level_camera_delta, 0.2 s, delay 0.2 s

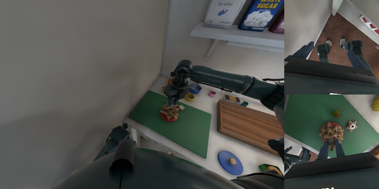R 167 414 353, 0 100 0, 95 0 32, 22. L -84 600 164, 1 100 0, 98 -1 -21, 110. Base. Camera 1314, 0 70 71, 100 0 0

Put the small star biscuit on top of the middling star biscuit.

R500503500500500500515
